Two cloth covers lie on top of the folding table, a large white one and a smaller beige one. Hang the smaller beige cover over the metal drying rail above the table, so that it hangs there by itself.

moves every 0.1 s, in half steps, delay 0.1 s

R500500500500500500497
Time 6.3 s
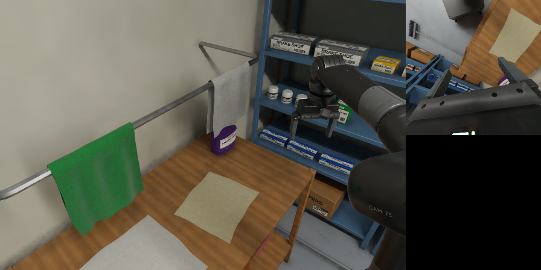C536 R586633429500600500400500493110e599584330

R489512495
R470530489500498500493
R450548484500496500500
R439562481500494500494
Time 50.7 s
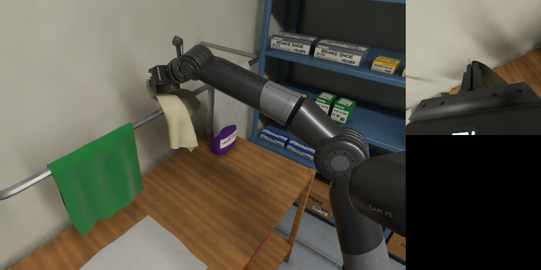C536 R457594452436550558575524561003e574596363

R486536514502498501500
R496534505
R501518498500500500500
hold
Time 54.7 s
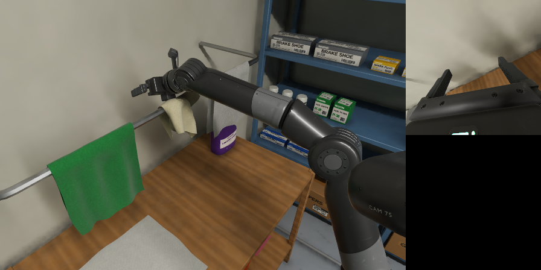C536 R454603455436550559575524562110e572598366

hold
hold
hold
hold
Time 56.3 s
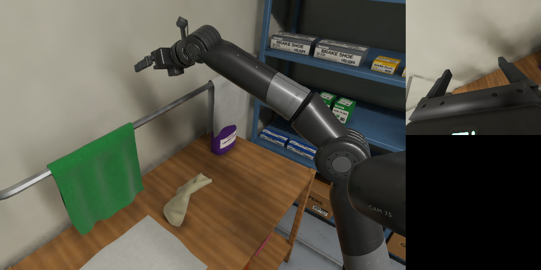C536 R463577447435547559575524562110e574596362

R573478440
R575484434
R575488436499502497500
R575488434497502497500
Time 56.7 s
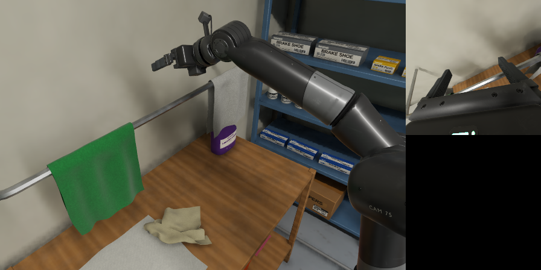C536 R479573434435547560575524562110e588587345

R576488437
R574488438
R569490440497500497500
R558492449e519502430
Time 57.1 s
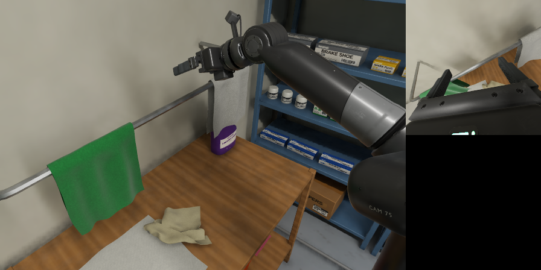C536 R493570421436548560575524561110e594584320

R546492463e526502459
R526496480e520502483
R509498495
R500500500
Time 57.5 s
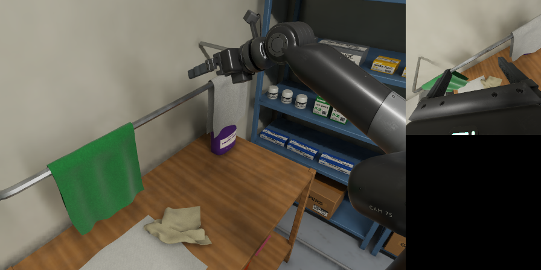C536 R503569413436550559575524561110e598585310

hold
hold
hold
R502528501492506499497
R504558502483514499493
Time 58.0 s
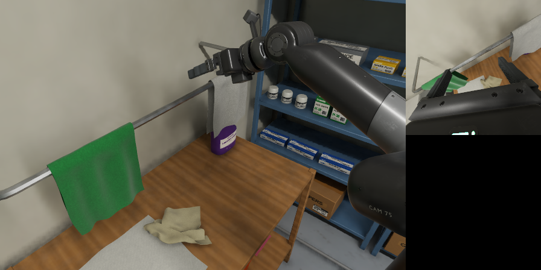C536 R503569413437550559576524561110e599585310

R504582502477518499500
R506596502475522498489
R506606502471524497500
R504606502470524498495
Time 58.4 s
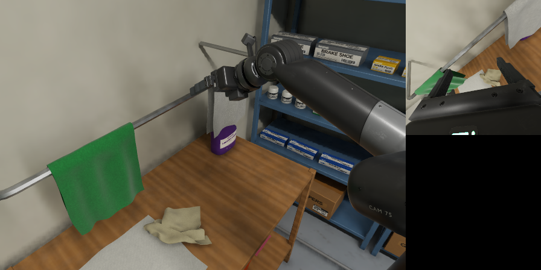C536 R504585413444560558583532546099e598585308

R506608502470524498500
R506608500468524498496
R504608500468524498500
R504606500470524498495
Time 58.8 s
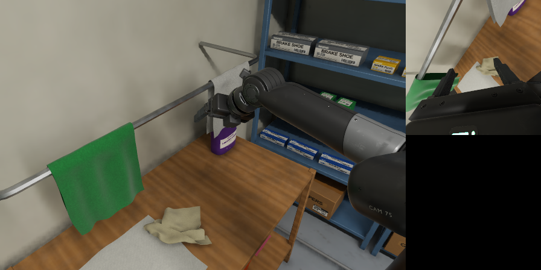C536 R505609414455573552589539523090e597585309

R504606500471524497500
R504608500469524496496
R503606499468524498500
R501604503470524498495
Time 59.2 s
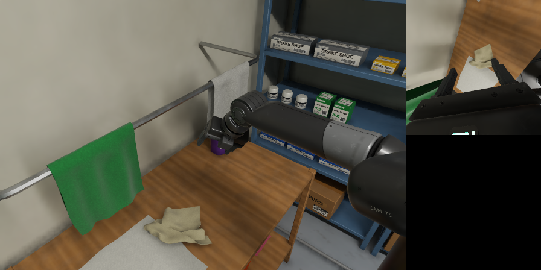C536 R506633414465584541592539497081e595584316

R495602507470524498500
R490600509470524498496
R484600517474524495500
R479600524475524492496
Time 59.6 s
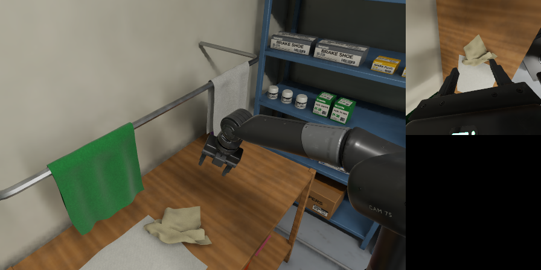C536 R505655415473592527589535471072e593585331

R472600530479526489500e471528620
R467596536482526486496
R463594541484524487500
R458590543484524487496
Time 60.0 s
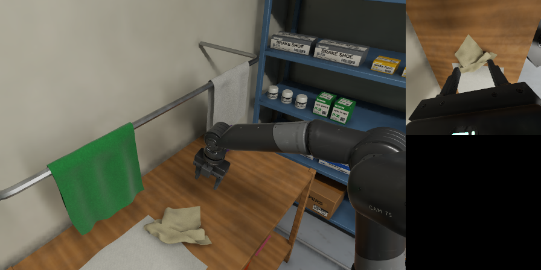C536 R499677421485598515584521450064e586591356

R459588546484524487500
R461584542485522489500
R466570535487520490500
R473554528490516492500
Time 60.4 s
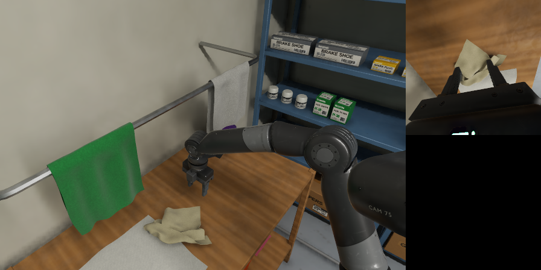C536 R490697431496600505575506434060e572604377

R484530517495508496500
R496510505498502499503
hold
hold
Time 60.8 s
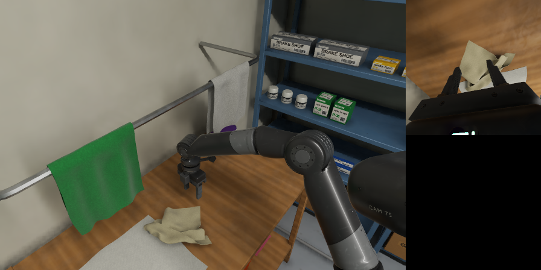C536 R486704435500600500570499428060e566611384

hold
R500498500500500500495
hold
hold
R500500500502500501505
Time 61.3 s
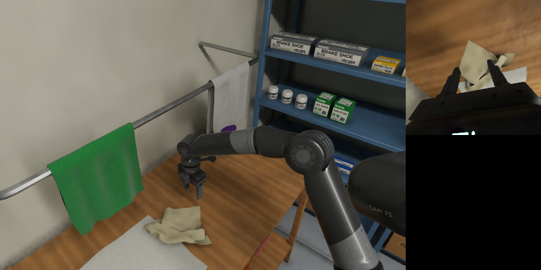C536 R486704434500600500570500428063e566611384

hold
R500500500500500500500
R498512499498498499497
R495532496500496500500
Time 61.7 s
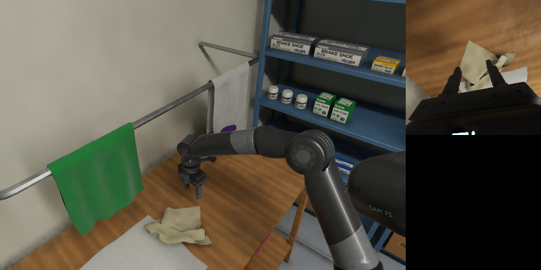C536 R486704435500600500570500428058e566611383

R492556494500494500492
R489576491500492500500
R489582491500492500490
R490570492500494500500
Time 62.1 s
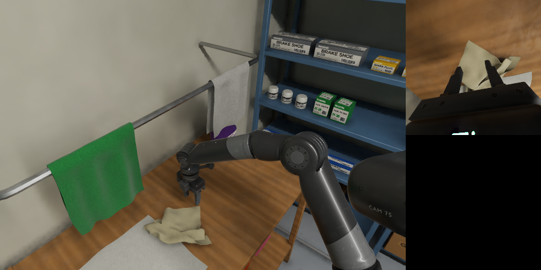C536 R485716433500600500573500432050e563615387

R495558496500496500500
R499550497
R498544499
R498540499
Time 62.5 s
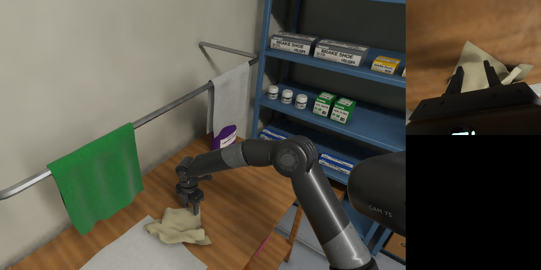C536 R484729432500600500575500434048e560620390

R500528500
R500512500
R501510498
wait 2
R501510498500500500490
R501510498500500500490
R501510498500500500490
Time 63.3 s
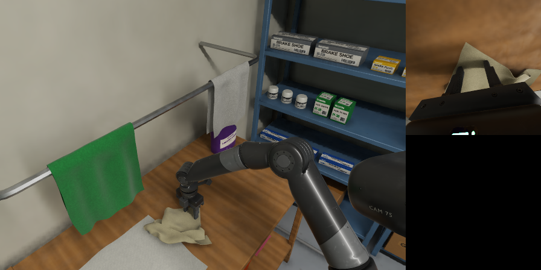C536 R483734432500600500575500434048e558622392

hold
R502510501500500500490
R502510501500500500490
R503510499500500500490
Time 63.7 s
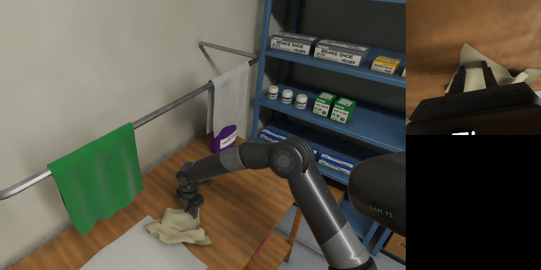C536 R483734432500600500575500434035e558622392

R501510498500500500490
R501510498500500500490
R500510500500500500491
R500510500500500500492
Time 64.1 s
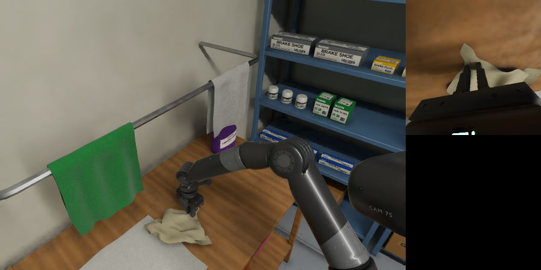C536 R483734432500600500575500434015e558622391

R503510499498500499495
R503510499
R503510499500500500500
hold
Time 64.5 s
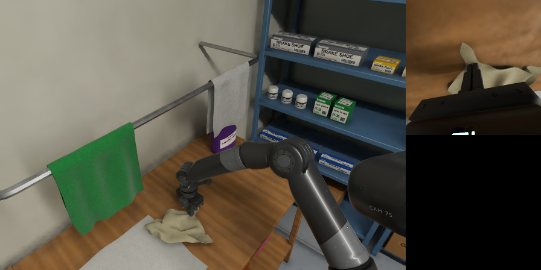C536 R483734432500600500575500434001e558623392

hold
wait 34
R503498497
R506476496501500503500
R507450494503498503500
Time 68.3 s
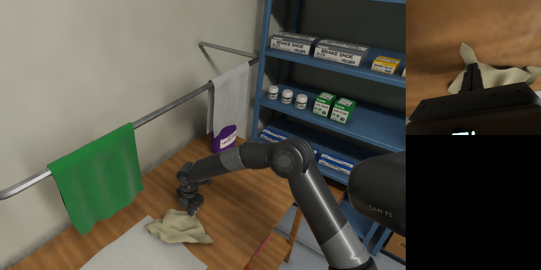C536 R483734432500600500575500434000e559622391

R509430493505498504500
R513424490506500507500
R517424485506500507500
R520420478507498509500
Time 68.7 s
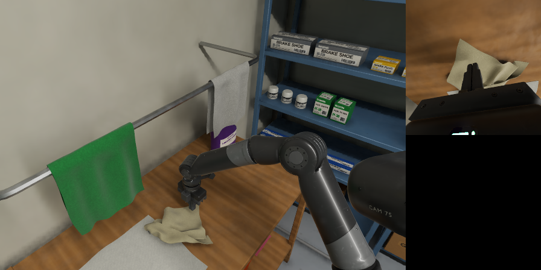C536 R486721431496600504575506435000e565613386

R529414471510500513500
R534408465512500514500
R538408462514500514500
R537406463514500514500
